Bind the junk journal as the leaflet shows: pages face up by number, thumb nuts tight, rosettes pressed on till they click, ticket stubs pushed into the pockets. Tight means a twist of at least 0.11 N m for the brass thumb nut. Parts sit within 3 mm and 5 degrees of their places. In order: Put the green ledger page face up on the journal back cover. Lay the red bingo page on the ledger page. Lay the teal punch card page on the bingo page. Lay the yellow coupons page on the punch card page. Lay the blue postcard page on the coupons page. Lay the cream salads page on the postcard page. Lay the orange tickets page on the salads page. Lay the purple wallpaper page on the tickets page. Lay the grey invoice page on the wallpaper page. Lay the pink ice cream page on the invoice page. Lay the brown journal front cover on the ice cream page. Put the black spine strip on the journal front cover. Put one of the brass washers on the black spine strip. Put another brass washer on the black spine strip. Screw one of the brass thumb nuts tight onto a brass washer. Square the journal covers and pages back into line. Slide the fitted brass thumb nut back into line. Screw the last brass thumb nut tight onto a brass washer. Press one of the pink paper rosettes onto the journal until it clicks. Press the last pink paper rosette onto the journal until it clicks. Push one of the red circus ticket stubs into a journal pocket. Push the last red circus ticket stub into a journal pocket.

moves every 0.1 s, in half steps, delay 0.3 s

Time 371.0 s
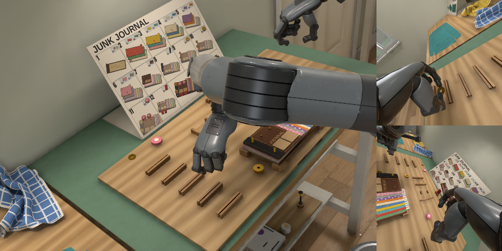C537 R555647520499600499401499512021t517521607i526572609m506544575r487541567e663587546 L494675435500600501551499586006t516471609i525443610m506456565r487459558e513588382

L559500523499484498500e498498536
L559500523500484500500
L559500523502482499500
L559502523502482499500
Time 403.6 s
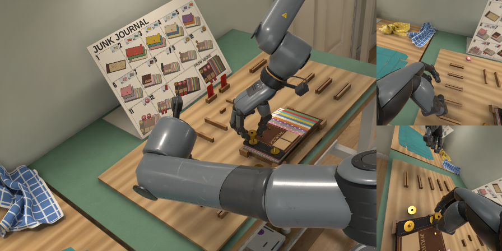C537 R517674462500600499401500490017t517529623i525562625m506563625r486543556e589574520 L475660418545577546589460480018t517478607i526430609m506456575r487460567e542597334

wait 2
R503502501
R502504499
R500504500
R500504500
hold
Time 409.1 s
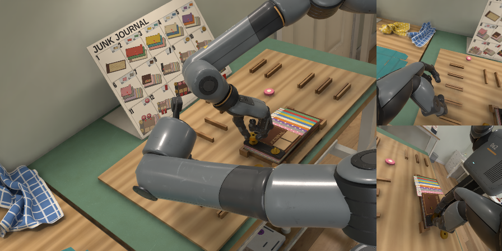C537 R519676463501600502599499511008t517533623i524558625m506558624r486543556e566604494 L475660418545576546589460480018t517478607i526430609m506456575r487460567e541596334

Rt501520494i499490496m500492496
Rt501518495i499491497m500493497
Rt502519494i499489497m500492497
Rt502520493i499488496m500492496
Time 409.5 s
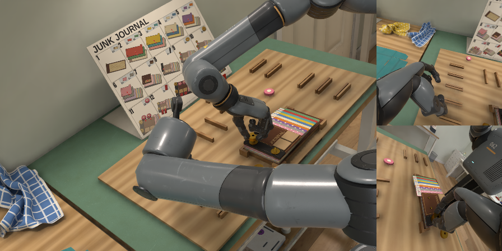C537 R518676463501600502599499510008t517533624i524558625m506558624r486543556e566604494 L474660418545576546589460480018t517478607i526430609m506456575r487460567e541596334

R503500501t502521493m500491496
Ri499487495m500490495
Rm500490496e502486492
Rm500491496e503478486
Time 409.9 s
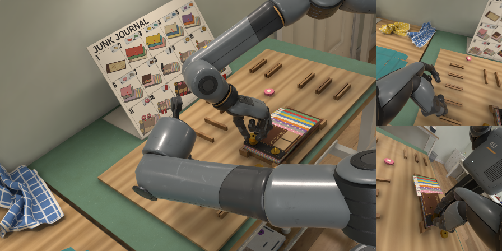C537 R518676463500600502599499510008t517533624i524558625m506558624r486543556e566604494 L474660418545576546589460480018t517478607i526430609m506456575r487460567e541596334

R502498499500504500500i499489496
R502498499500510500500
R503498501498520501500
R503498501498530501500
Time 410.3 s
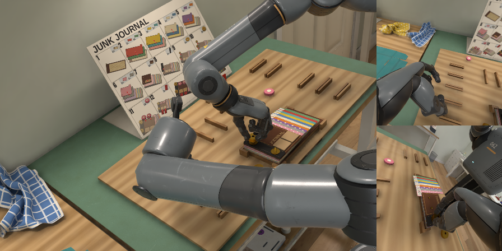C537 R518676463501600502600499508008t516532624i524557625m506557624r486543556e566602493 L475660418545576546589460480018t517478607i526430609m506456575r487460567e541597334

R502498499500540500500
R502498499500548500500e506496527
R502498499500554500500
R502498499500556500500
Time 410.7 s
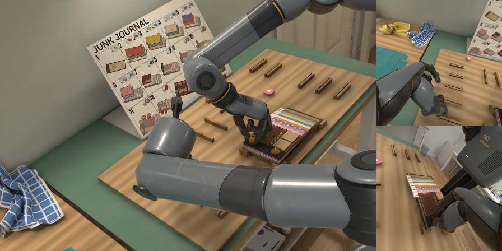C537 R519676463501600502599499487008t516532624i524557625m506557624r486543556e567603497 L474660418545576546589460480018t517478607i526430609m506456575r487460567e541596334

R502500499498556501500
R502500499498556501500
R503498498500554500500
R503498498500554500500
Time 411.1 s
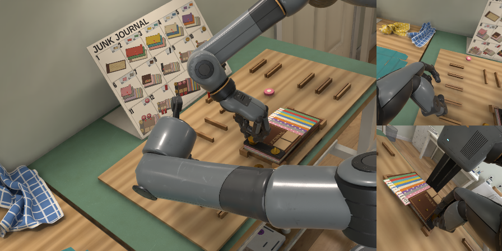C537 R519676463501600502586500449008t516533624i524557625m506557624r486543556e569601505 L474660418545577546589460480018t517478607i526430609m506456575r487460567e542597334

R502498499498554501500
R502498499498556501500e527476542
R502498499500556500500t504522492i499490496
R502498499500554500500
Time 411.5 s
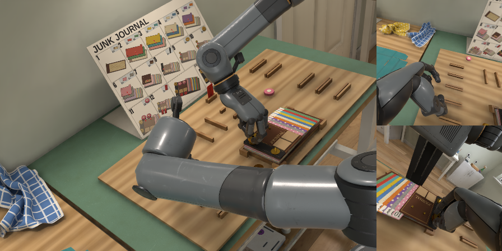C537 R519676462502600501558500418008t516532624i524557625m506557624r486543556e574598515 L474660418545576546589460480018t517478607i526430609m506456575r487460567e542597334

R502498499498554501500
R501498497498554501500
R501498497500554500500
R501498497500556500500
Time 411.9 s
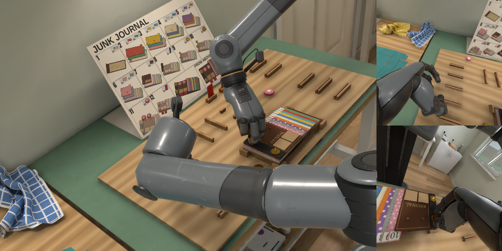C537 R518676462502600500519500402008t516532624i524557625m506557624r486543556e580593523 L475660418545576546589460480018t517478607i526430609m506456575r487460567e542597334

R502500499501556502500
R502498499501554502500
R502498499500554500500
R500498500500554500500
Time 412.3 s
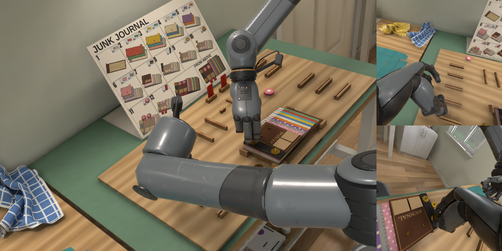C537 R518676462502600500477500403008t516533624i524557625m506557624r486543556e586587527 L475660418545576546589460480018t517478607i526430609m506456575r487460567e542597334

R500500500501554502500
R499500498501556502500
R499498498500556500500
R501498497502554499500
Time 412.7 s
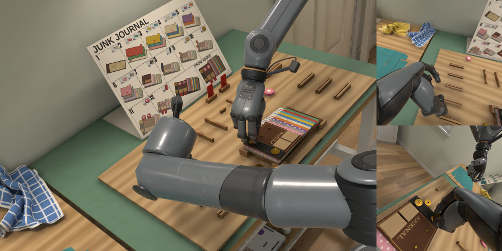C537 R518676462502600499440500420008t516533624i524557625m506558625r486543556e590579526 L475660418545576546589460480018t517478607i526430609m506456575r487460567e542597334

R501498497503554501500
R499498498503554501500
R500498500503554501500
R500498500503554501500e498460416
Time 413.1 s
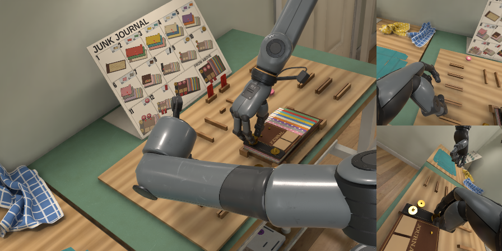C537 R517676462501600498413500451008t516533624i524557625m506558625r486543556e590568515 L475660418545577546589460480018t517478607i526430609m506456575r487460567e542597334

R499498498501556502500
R497500499501556502500e501476420
R497498499503554501500e501484424
R498498501503554501500e500490432
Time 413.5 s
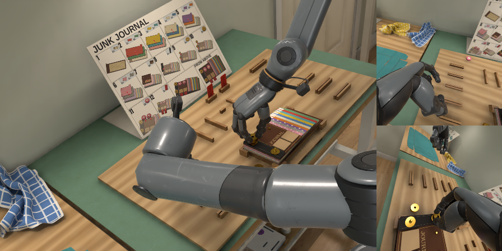C537 R517676462500600498400500491008t516533624i524558625m506558625r486543556e590560499 L475660418545577546589460480018t517478607i526430609m506456575r487460567e541596334

R498498501503554501500e497496446
R497498499503554501500e490506468
R497498499503556501500e485512479
R498498501502556499500e480520492
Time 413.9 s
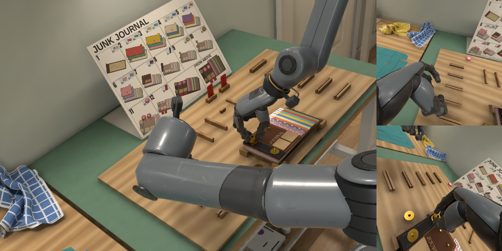C537 R517676463500600498405500532008t516533624i524558625m506558625r486543556e590558485 L475660418545577546589460480018t517478607i526430609m506456575r487460567e542597334

R500498500500550500500e477524509
R500500500501542502500t505521493i499488496m500490495e475528517
R500500500503534501500e477526516
R500498500502526499500
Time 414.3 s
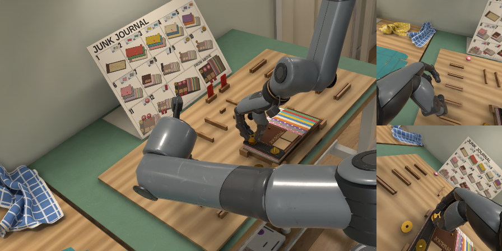C537 R517676463499600498426500567008t516533624i524558625m506558625r486543556e586562485 L475660418545576546589460480018t517478607i526430609m506456575r487460567e542597334

R500498500500516500500e490512507
hold
hold
Rt502516495i499490497m500492496
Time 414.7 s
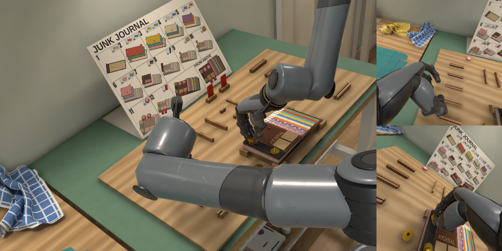C537 R517676463499600500441500581008t518533624i525559626m506558625r486543556e582566487 L475660418545577546589460480018t517478607i526430609m506456575r487460567e542597334

Rt501506499i500497499m500497499
Rt500499500i500501500m500501500
Rt500499500i500501500m500502500
Rt500499500i500502500m500502500
Rt500498500i500502500m500502500
R500500500t500495499i501507499m500506499r500499502
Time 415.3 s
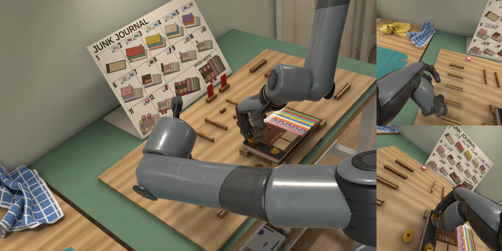C537 R517676463499600499441500581011t517531624i525560626m506559625r486543556e582566487 L475660418545577546589460480018t517478607i526430609m506456575r487460567e541597334

Rt500490499i501512499m500512499r500499505
R500500500t500486499i501514499m500516499r500499505
Rt500490500i501511500m500512500r500499505
Rm500506500r500499505
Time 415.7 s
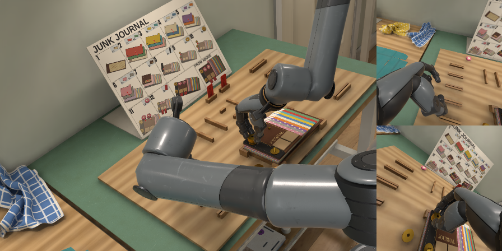C537 R517676463499600499441500581019t517528624i525564625m506564625r486543557e582566487 L475660418545577546589460480018t517478607i526430609m506456575r487460567e541597334

Ri500502500m500501500r500499504
Rr500499503
Rr500499502
hold
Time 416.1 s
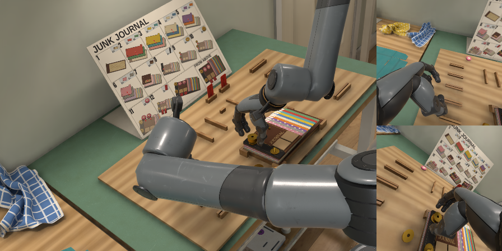C537 R517676463499600499441500581044t517516623i526577625m506577624r487541564e582566487 L475660418545577546589460480018t517478607i526430609m506456575r487460567e542597334

hold
R500500500500478500500
R500500500500454500500
R500498500500428500500
R502498499498408501500e526486562
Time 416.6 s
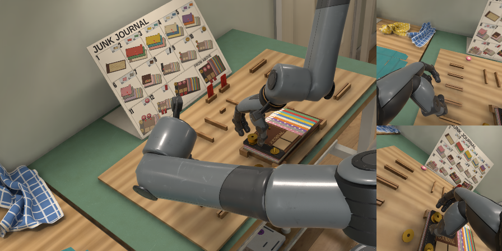C537 R517676463499600500436500577044t517516624i526577625m506577624r487540567e583566488 L475660418545576546589460480018t517478607i526430609m506456575r487460567e542597334

R504500499497400499500
R504502499499398498500
R503502501499396498500
R503502501497396499500
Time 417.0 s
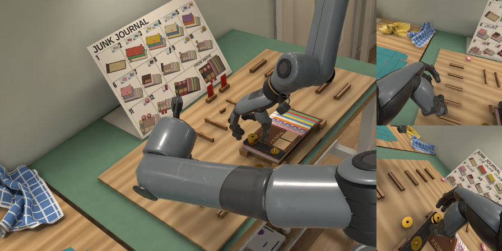C537 R517676462499600499403500525044t517516624i526577625m506577624r487540567e587563501 L475660418545576546589460480018t517478607i526430609m506456575r487460567e542597334

R502500503497398499500
R502500503498398501500
R501500502498396501500e486534519
R501500502499396498500
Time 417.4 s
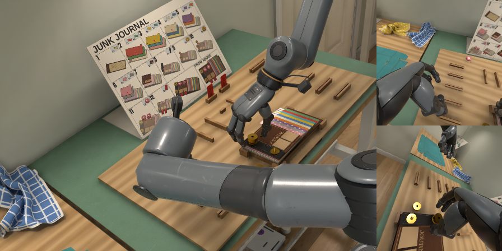C537 R517676462501600499418500442044t517516624i526577625m506577624r487540567e591570518 L475660418545577546589460480018t517478607i526430609m506456575r487460567e542597334

R499500503499398498500
R499500503499398498500
R501500502499398498500
R500500500499396498500e447560466
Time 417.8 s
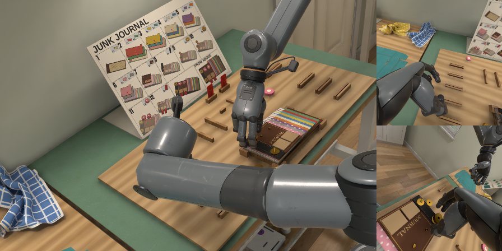C537 R518676462501600500473500404044t517516624i526577625m506577624r487540567e586577519 L475660418545577546589460480018t517478607i526430609m506456575r487460567e542597334

R498500501499396498500
R498500501502398499500
R499500498502398499500e459562443
R499500498500396500500e465566446
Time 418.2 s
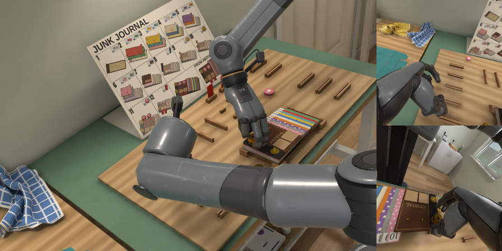C537 R519677462501600500548500412044t517516624i526577625m506577624r487540567e575589511 L475660418545577546589460480018t517478607i526430609m506456575r487460567e541596334

R498500501500398500500
R497498499502398499500
R499498498502398499500
R501500497502396499500
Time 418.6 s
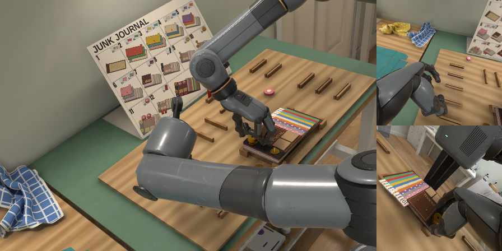C537 R519677463500600501596500470044t517516624i526577625m506577624r487540567e568600499 L475660418545577546589460480018t517478607i526430609m506456575r487460567e542597334

R499500498500396500500e501482466
R499498498500398500500e504476485
R496498498501398502500e508466497
R498498497501396502500
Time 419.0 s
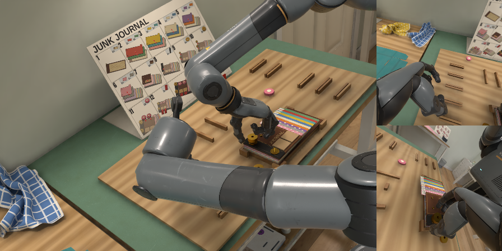C537 R519677464500600501589499545044t517516624i526577625m506577624r487540567e566598488 L475660418545576546589460480018t517478607i526430609m506456575r487460567e542597334

R499498496500396500500e516452513
R499500496500398500500
R499500498500398500500
R500498500500398500500
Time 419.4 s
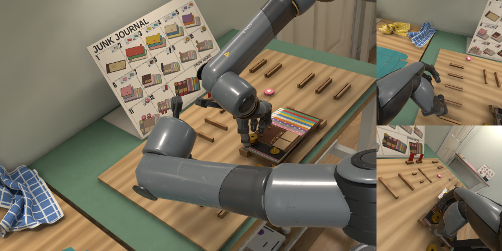C537 R518677464499600501532500595044t517516624i526577625m506577624r487540567e569590489 L475660418545576546589460480018t517478607i526430609m506456575r487460567e541596334

R501498497498400501500
R501498497498400501500
R502500499500400500500e536466556
R502500499500400500500
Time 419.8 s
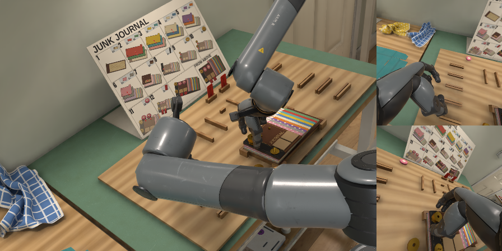C537 R517677463499600499457500590044t517516624i526577625m506577624r487540567e575579497 L475660418545576546589460480018t517478607i526430609m506456575r487460567e541597334

R502500499500398500500
R503500501500402500500
R502500503497420499500e530506562
R499500503497444499500
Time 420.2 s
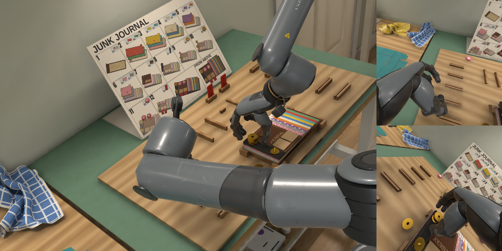C537 R517677462500600500403500525044t517516624i526577625m506577624r487540567e582574510 L475660418545576546589460480018t517478607i526430609m506456575r487460567e541596334

R498502501498472501500
R498502501500492500500
hold
hold
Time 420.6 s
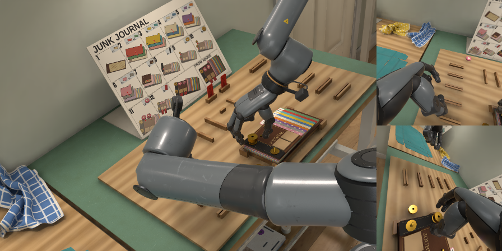C537 R517677462500600499401499490044t517516624i526577625m506577624r487540567e587576520 L475660418545577546589460480018t517478607i526430609m506456575r487460567e541596334

Rt500503500i500497500m500498500
Rt500505500i499494500m500495500
hold
Rt500504500i499494500m500495500
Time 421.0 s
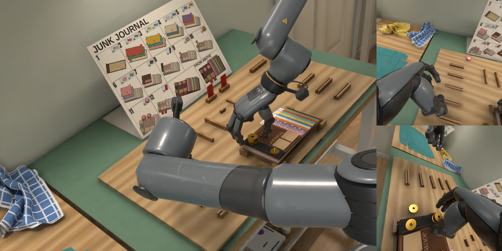C537 R517677462500600499401500489044t517517624i526577625m506577624r487540567e587576520 L475660418545577546589460480018t517478607i526430609m506456575r487460567e541596334

Rt500504500i499494500m500495500
Rt500504500i499494500m500495500
Rt500504500i499494500m500495500
Rt500504500i499494500m500495500
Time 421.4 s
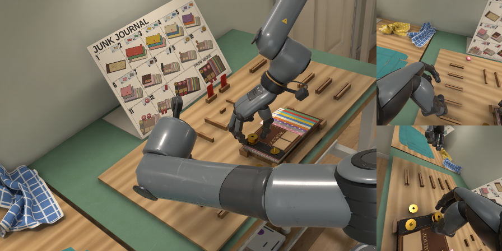C537 R517677462500600499401500490031t517522624i526569625m506570624r487540567e587576520 L475660418545577546589460480018t517478607i526430609m506456575r487460567e541596334

Rt500504500i499494500m500495500
Rt500504500i499493500m500495500
Rt500505500i500499499m500499500
Rt500504499i500496498m500499499
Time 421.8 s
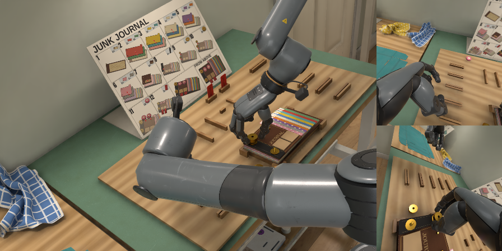C537 R517677462500600499401500490020t517527624i525563625m506565625r487540567e587576520 L475660418545577546589460480018t517478607i526430609m506456575r487460567e541596334

Rt501511497i499492497m500495498r500501498
Rt501517494i499488496m500491496r500500497
Rt501518494i499487496m500490496
Rt501518494r500500497
Rr500500497
Rr500500497
Rr500500497
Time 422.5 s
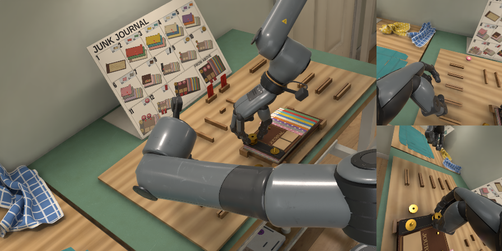C537 R517677462500600499401500490016t517529623i525561625m506563624r487540564e587576520 L475660418545576546589460480018t517478607i526430609m506456575r487460567e541596334

hold
R501498502500508500500r500501497
R501498502500516500500
R500498500500526500500
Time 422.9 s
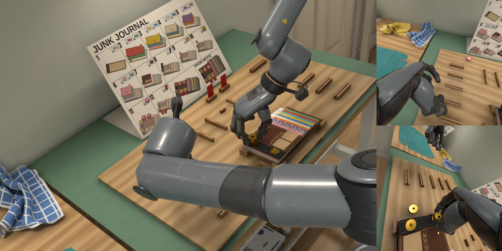C537 R517677462500600499401500490016t517529623i525561625m506563624r487540560e587576520 L475660418545576546589460480018t517478607i526430609m506456575r487460567e541596334

R500498500500534500500r500501499
R501500502500544500500
R501500502500552500500
R501500502500556500500
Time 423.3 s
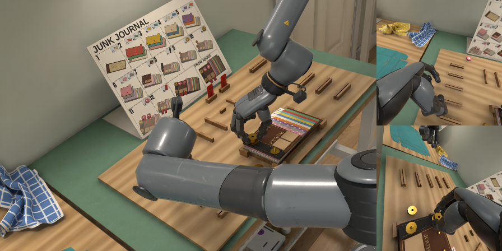C537 R517677462500600498400500508016t516529623i525560625m506563624r487541557e585575517 L475660418545577546589460480018t517478607i526430609m506456575r487460567e541596334

R501500502502556499500
R502500503502556499500e481502455
R502500503500554500500
R502500503500554500500
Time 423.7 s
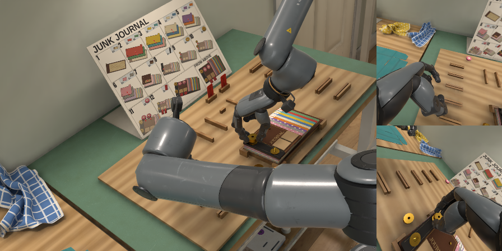C537 R517677462499600499412500547016t516529623i525560625m506563624r487542557e581575509 L475660418545577546589460480018t517478607i526430609m506456575r487460567e541596334

R502500503502556499500
R502500503502556499500
R504500502500554500500
R504500502500554500500t503519494r500501499
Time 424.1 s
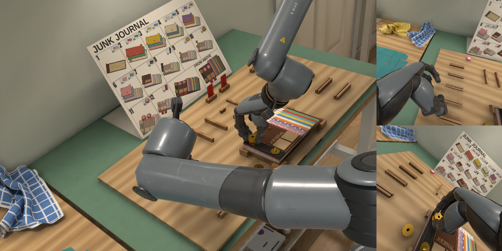C537 R517677463499600499434500575016t517529623i525560625m506563624r487542557e577577500 L474660418545576546589460480018t517478607i526430609m506456575r487460567e542597334

R504500502500556500500
R504500502500556500500
R504500502499554498500
R504500502499554498500
